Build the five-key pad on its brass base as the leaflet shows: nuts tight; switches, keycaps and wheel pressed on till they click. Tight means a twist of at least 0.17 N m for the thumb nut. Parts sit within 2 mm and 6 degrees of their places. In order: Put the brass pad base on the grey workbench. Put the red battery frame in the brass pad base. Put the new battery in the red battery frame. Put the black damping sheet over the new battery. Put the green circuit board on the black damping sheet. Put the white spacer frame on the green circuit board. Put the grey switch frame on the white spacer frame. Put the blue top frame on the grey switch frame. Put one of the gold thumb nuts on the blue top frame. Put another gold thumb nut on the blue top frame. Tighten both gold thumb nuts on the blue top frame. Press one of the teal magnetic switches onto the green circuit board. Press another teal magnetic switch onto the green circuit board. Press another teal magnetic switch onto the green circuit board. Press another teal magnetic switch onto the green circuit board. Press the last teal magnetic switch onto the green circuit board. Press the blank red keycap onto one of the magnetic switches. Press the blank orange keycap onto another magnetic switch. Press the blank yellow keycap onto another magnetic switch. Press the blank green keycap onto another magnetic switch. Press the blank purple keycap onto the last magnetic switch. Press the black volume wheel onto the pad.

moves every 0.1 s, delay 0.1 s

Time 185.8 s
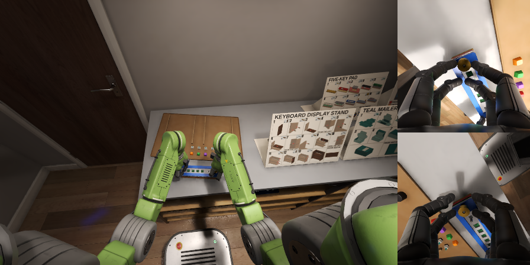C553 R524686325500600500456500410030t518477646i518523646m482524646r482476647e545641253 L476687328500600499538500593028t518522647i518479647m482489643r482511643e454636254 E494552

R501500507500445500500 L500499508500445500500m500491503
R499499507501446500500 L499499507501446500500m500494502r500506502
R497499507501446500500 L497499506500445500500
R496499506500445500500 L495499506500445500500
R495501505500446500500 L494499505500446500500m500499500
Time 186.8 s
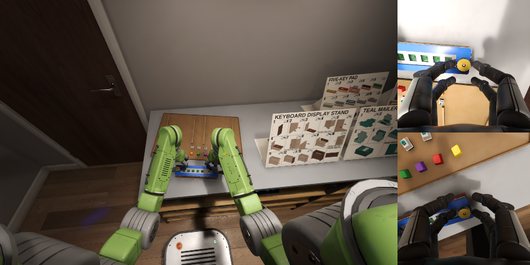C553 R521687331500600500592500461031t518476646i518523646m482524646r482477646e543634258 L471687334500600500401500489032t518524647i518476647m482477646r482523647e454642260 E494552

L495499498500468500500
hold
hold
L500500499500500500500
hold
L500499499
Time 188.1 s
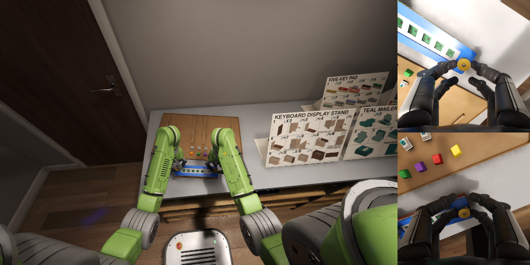C553 R522687331500600500592500461019t518482646i518517647m482520646r482481646e543634258 L469687333500600500412500453022t518519647i518481647m482483646r482517647e454644260 E494552

R504500496500532500500t500505498i500491497m500489497r500509497 L505500500501532500500t500477488i500535481m500530483r500470483
R506500494500547500500t500514494i500479490m500476490r500522490 L507499500500547500500i500534482m500525486r500476486
R505500492500554500500t500523488i500468481m500465481r500534481 L508499499500554500500t500478490i500533483m500519490r500481490
R503499492500555499500t500519490i500474483m500465480r500535480 L508499497500555500500i500532484m500517491r500483491
R502499491500555499500t500512494i500483490m500469484r500531484 L507499495500555500500t500480491i500531485
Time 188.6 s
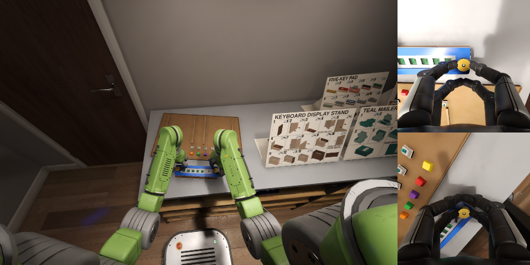C553 R524687329499600500548500412000t518492643i518503641m482517646r482483646e544637255 L472687334500600500401500517017t518516646i518483646m482494642r482505641e455642260 E494552

R500499491500555500500t500510495i500486492m500471486r500529485 L506499494500555500500i500530486m500516492r500484492
R498499491500555500500i500487493m500472487r500528486 L505499493500555500500i500529486m500515492r500485492
R497499491500555500500t500509496m500473487r500527487 L504499492500555500500t500481492i500529487m500515493r500486493
R495499492500555500500t500508496i500488494m500474488r500526488 L502499491500555500500t500482492i500528487m500514493
R494499493499551500500r500525488 L500499491500555500500t500482493i500527488r500487494
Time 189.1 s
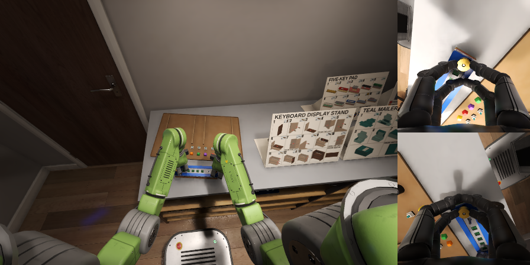C553 R524687325500600501449501414000t518492643i518503641m482517646r482484646e545642252 L476687331500600500465500594018t518516646i518483646m482494642r482505642e455639258 E494552

R496499496499532500500t500508496i500489494m500475488 L498499491500555500500t500483493m500513494r500488494
Rt500507497i500490495m500476489r500524489 L497499491500555500500i500526489m500512494
Rm500477490r500523489 L495499492500555500500t500484494i500524490m500511495r500490495
Rt500506497i500491495 L494499493500551500500t500485494i500523491m500510496r500491496
Rm500478490r500522490 L496500496500532500500t501486494i500522491m500509496r500492496
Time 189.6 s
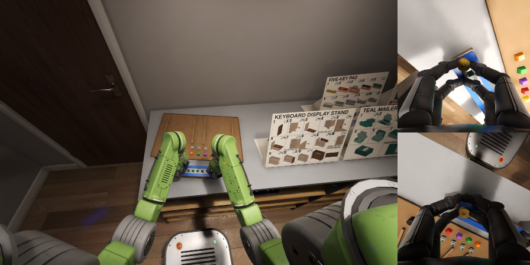C553 R522687323501600500414500449000t518492643i518503641m482517646r482483646e544644253 L475687327500600500563500578018t518517646i518483647m482494643r482505642e454636253 E494552

Rt500506497i500492496m500478491 L498500498500512500500i500521492m500507497r500493497
Rt500505497m500479491r500521490 Lt500487495i500519492m500506497r500494497
Lt500488495i500518493m500505497r500495498
Ri500493496r500520491 Lt500491496i500513495m500504498r500497498
Rt500501499i500499499m500485494r500514494 Lt500497499i500505499m500502500r500499500
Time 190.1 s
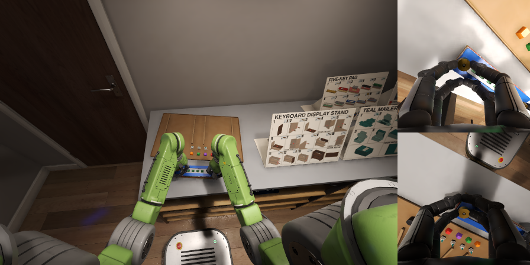C553 R522687324500600499414500448000t518491643i518503641m482517646r482483646e544644253 L474687326500600500583500556018t518517647i518483647m482493643r482505643e453635252 E494552

R500499499501499501500t500492503i500511504m500497499r500503499 L500499500500498500500t501500500i500499500m500500501r500501500
R501498499501493501500t500486504i500520506m500505501r500494501 L500499501500492500500t500501500i500499500m500499500r500501500
R502497501500483500500i500519505m500507501r500494501 L501500501500483500500t500502500i500498500m500498500r500502500
R503497503500467500500m500507501r500494501 L503500503501467500500t500502500i500498500m500497500r500502500
R504497505500453500500m500504500 L505500505501453500500t500505500i500495500m500492501r500508501
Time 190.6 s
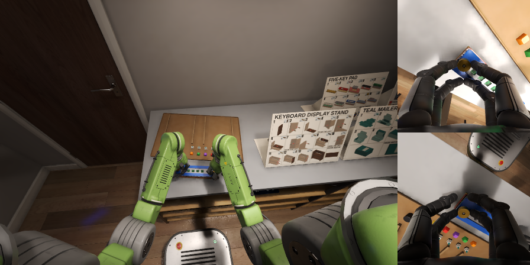C553 R523687324500600500421500438023t518479646i518518646m482520646r482479647e545643252 L474687326500600500574500567022t519519647i518481647m482492644r482507643e454636253 E494552

R504498506500447500500t500499500m500501500r500499500 L504499506500446500500i500495500m500489502r500512502
R503498507501445500500 L502499507500445500500t500503500i500495500m500489502r500512503
R501499507501445500500 L500500508500445500500i500498500m500492502r500509503
R499500507500446500500 L499500507500445500500m500495501r500506501
R497499507500446500500 L497499506500445500500i500501500
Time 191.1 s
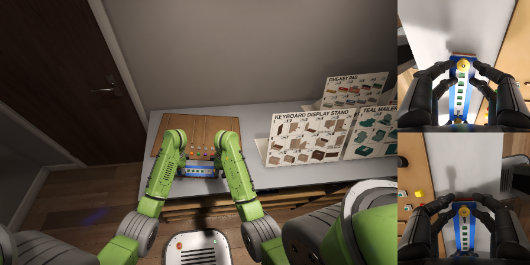C553 R524686327500600500506500400031t518477647i518523647m482524647r482476647e544639255 L476687330500600500487500599032t519524647i518476647m482480646r482520646e455639257 E494552

R496499506501446500500 L495499506500446500500m500498500r500502500
R495502505501445500500 L494499505501446500500
R494503504501449500500 L493499503501445500500
R496501502501469500500 L492499502500445500500
R498500499500489500500 L492500501500446500500
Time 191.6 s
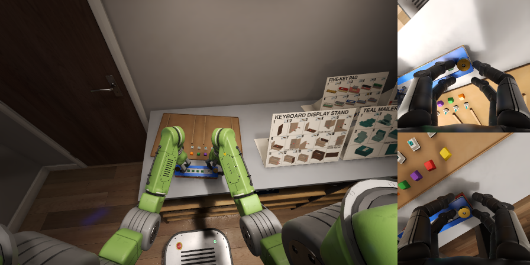C553 R522687331500600500588500452031t518477647i518523647m482524647r482476647e543635258 L473687333500600500408500539032t519524647i518476647m482477646r482523646e455642260 E494552

L492500499500445500500
L492500497500449500500
L495499498500469500500
L499499498500489500500
L500499499
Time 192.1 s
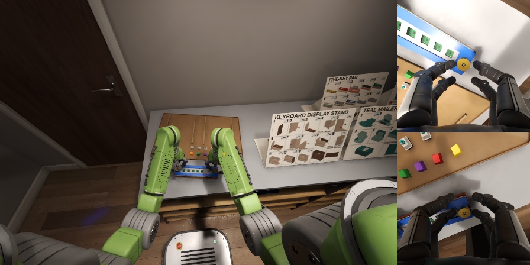C553 R521687331500600500592500461031t518477647i518523647m482524647r482476647e543635258 L469687333500600500411500454031t519524647i518477647m482477646r482523646e454644260 E494552

hold
Rt500503500i500497500m500497500r500504500 Lt500496499i500504499m500502500r500498500
Rt500505500i500495500m500495500r500506500 L500500499t500494499i500506499m500504500r500495500
Rt500505500i500495500 Lt500495500i500506500
Rt500505500i500495500m500495500r500506500 Lt500496500i500504500m500504500r500495500
R501499499501501500500t500501500i500499500m500499500r500502500 L500499499500501500500t500501500i500499500m500504500r500495500
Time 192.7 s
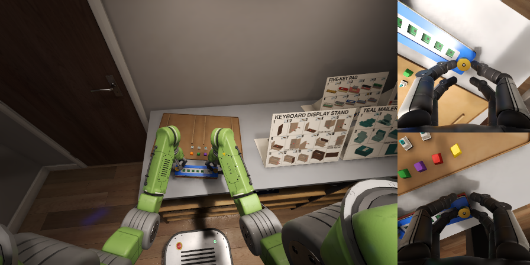C553 R521687331500600500592500461022t518481647i518519647m482520647r482481647e543635258 L469687333500600500412500452023t519519647i518481647m482480646r482519646e454644260 E494552

R501499499501507500500t500506498i500490497m500489497r500511496 L501499499500507500500m500504500
R502500498500515500500t500514494i500479490m500477490r500523489 L502500500500516500500t500499500i500503499m500501500r500499500
R504500497500532500500t500522489i500469483m500466482r500534481 L505500500500532500500t500488496i500518494m500513495r500487494
R506499495500547500500t500517491i500476486 L507500500500547500500t500478491i500531486m500526487r500474486
R506499493500554500500t500510495i500486493m500471486r500529485 L508499499500553500500t500473487i500538479m500533481r500467480
